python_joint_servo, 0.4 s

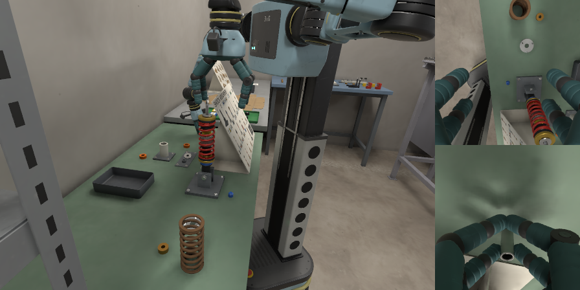R joints 58 77 -117 99 -101 47 -56, 229 -410 30, -26 4 -97, -14 -99 0, 0, tips 19 -7 129, 19 5 128, -19 13 131, -19 -13 131. L joints 100 84 -89 123 -83 98 6, 378 339 393, 0 0 -100, 84 -55 0, 77, tips 19 47 131, 19 -47 131, -19 -47 131, -19 47 131. Torso joints 807. Base. Camera 550 828 511, -29 -87 -40, -95 31 3
right.servo_j([1.013, 1.341, -2.046, 1.724, -1.764, 0.815, -0.976])
right.gripper.move(0.000)
right.move_thumb(0.019, -0.007, 0.129)
right.move_index(0.019, 0.005, 0.128)
right.move_middle(-0.019, 0.013, 0.131)
right.move_ring(-0.019, -0.013, 0.131)
left.servo_j([1.746, 1.472, -1.556, 2.138, -1.451, 1.718, 0.097])
left.gripper.move(0.077)
left.move_thumb(0.019, 0.047, 0.131)
left.move_index(0.019, -0.047, 0.131)
left.move_middle(-0.019, -0.047, 0.131)
left.move_ring(-0.019, 0.047, 0.131)
torso.move(0.807)
base.move(0.000, 0.000, 0.000)

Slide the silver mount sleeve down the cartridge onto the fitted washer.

right.servo_j([1.045, 1.405, -2.028, 1.796, -1.778, 0.869, -0.975])
right.move_thumb(0.019, -0.001, 0.126)
right.move_index(0.019, -0.005, 0.123)
right.move_middle(-0.019, -0.007, 0.122)
right.move_ring(-0.019, 0.005, 0.122)
